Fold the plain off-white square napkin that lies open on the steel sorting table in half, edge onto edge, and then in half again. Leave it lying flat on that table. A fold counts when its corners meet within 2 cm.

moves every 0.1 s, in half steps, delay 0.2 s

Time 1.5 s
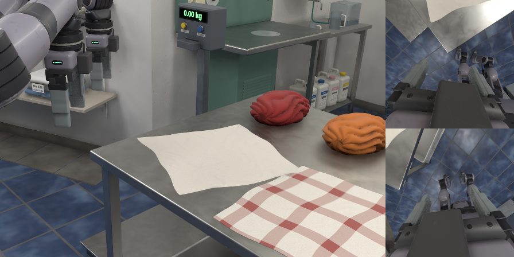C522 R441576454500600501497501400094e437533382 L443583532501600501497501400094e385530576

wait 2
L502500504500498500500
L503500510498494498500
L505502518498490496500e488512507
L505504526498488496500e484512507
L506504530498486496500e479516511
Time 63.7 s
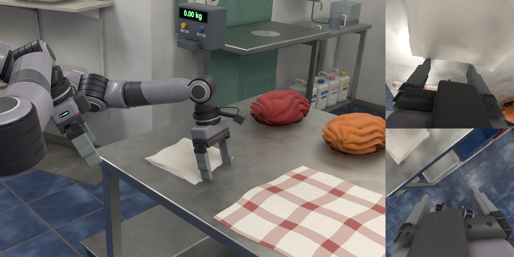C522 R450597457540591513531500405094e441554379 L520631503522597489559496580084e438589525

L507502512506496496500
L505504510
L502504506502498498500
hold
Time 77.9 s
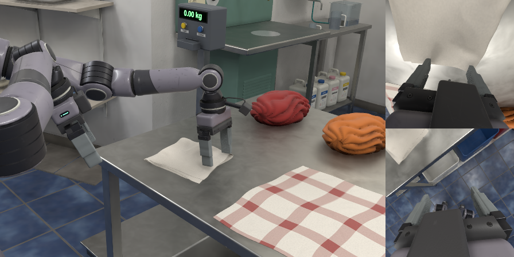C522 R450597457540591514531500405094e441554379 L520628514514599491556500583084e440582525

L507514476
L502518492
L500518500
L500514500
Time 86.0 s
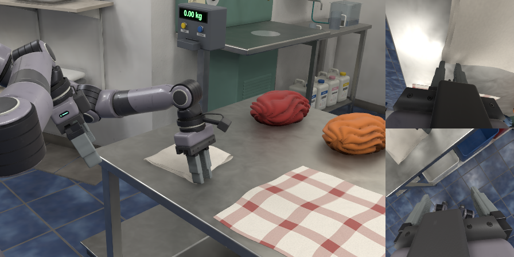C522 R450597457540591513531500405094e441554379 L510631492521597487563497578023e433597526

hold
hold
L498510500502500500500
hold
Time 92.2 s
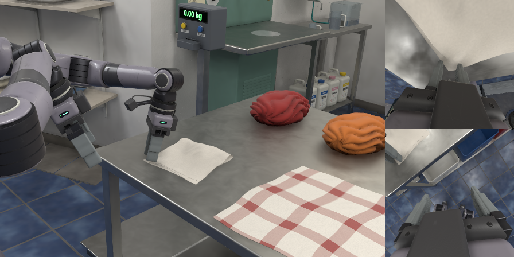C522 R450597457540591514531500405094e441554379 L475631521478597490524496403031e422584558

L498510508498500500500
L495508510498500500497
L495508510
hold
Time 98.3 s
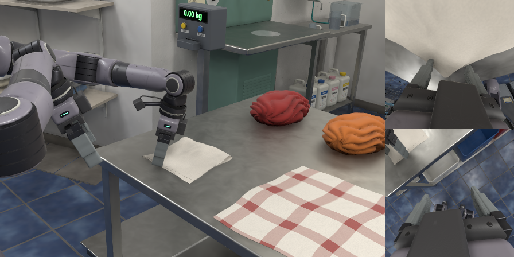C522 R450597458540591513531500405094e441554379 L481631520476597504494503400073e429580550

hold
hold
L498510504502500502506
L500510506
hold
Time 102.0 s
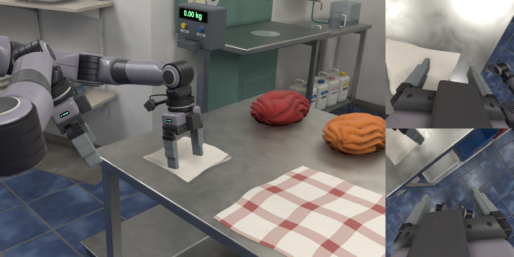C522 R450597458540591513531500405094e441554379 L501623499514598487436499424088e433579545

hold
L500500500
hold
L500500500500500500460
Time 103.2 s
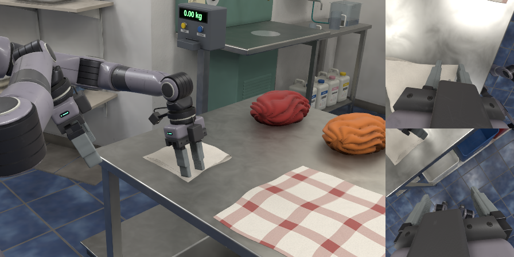C522 R450597458540591513531500405094e441554379 L504629496521597487430506429027e433581544

L500500500500500498500
hold
hold
hold
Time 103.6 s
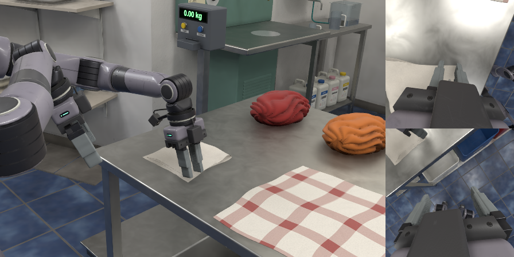C522 R450597458540591513531500405094e441554379 L504629496522597487430506429027e433581544

L500508500
L500514500
L500518498
L500514498
L498510500
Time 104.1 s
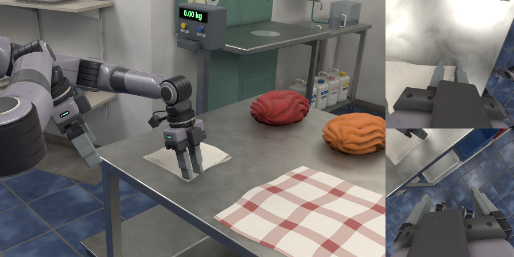C522 R450597458540591513531500405094e441554379 L504631496522597487430506429027e433582544

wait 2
L498510500500500502493
L498510498
L496510498502500500500
L494510498502500498504
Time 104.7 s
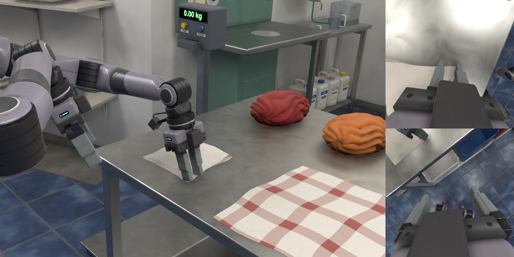C522 R450597457540591513531500405094e441554379 L504631495522597487430506429027e433583544

hold
hold
L498510500
hold
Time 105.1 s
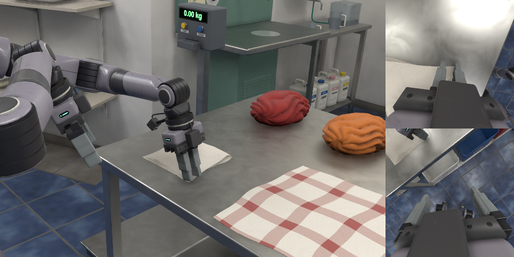C522 R450597458540591513531500405094e441554379 L503631495523596488430508429020e433583544

L498510500502500502497
hold
hold
L498494500500500502509
L500476500
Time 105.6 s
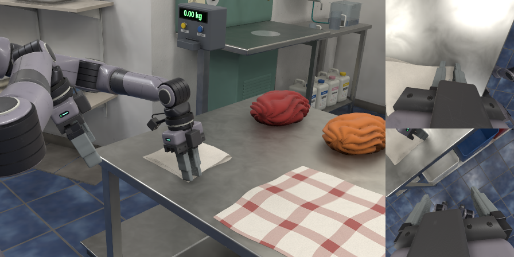C522 R450597457540591514531500405094e441554379 L503631495523597488430508429017e433583544

L500454500
L500446500
L500464500
hold
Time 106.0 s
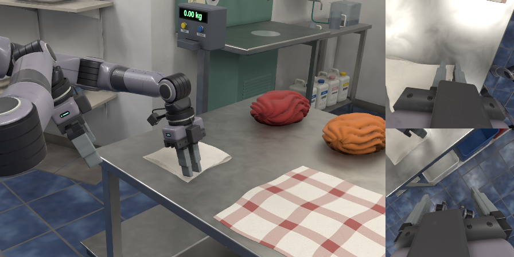C522 R450597458540591513531500405094e441554379 L503627495522597488430507429019e433581544

hold
L500500500
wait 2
L498476504504498506540
L495450512507494512540
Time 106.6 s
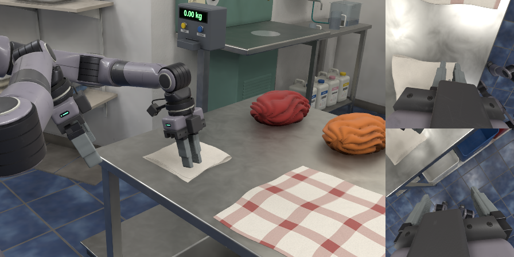C522 R450597458540591513531500405094e441554379 L503622495522597488430507429019e434579544

L493428524511492517540
L488424535513492521540
L485426549513492523540
L481432559513490523540e508446498
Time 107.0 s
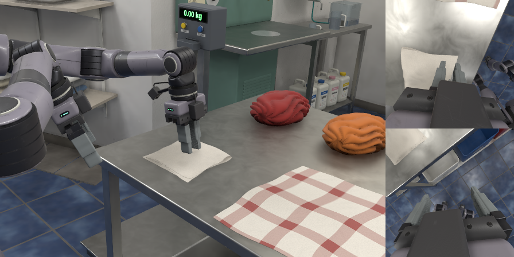C522 R450597458540591513531500405094e441554379 L502609499511599496433505426052e437571541

L478440567513490523535e502444506
L480446569513492521500e499442510
Re500500500 L483458561511494519500e496448508
L485470551509494515500e494456508
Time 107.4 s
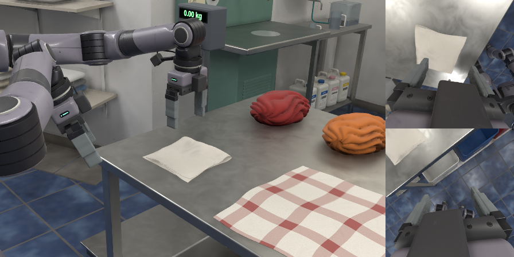C522 R450597458540591513531500405094e441554379 L497596512496600504438501422094e438560542

L490486530
L497494510
hold
hold
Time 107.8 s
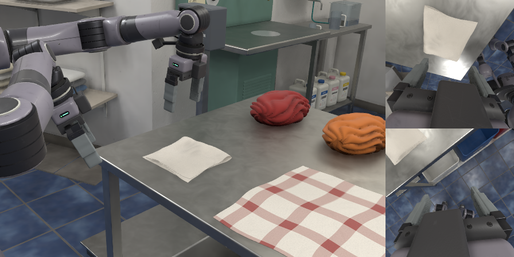C522 R450597458540591513531500405094e441554379 L495592519489599508440500420094e437554543

hold
hold
hold
L500500500
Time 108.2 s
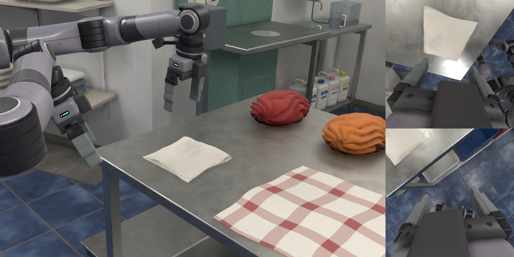C522 R450597458540591513531500405094e441554379 L495592519489599508440500420094e437554543

hold
hold
hold
hold
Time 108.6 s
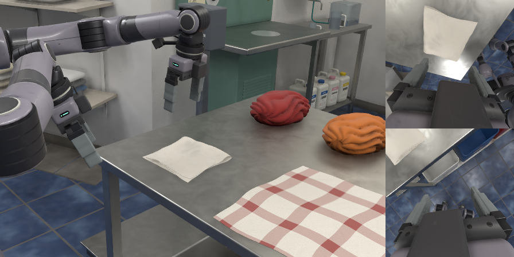C522 R450597458540591513531500405094e441554379 L495592519489599508440500420094e437554543

done
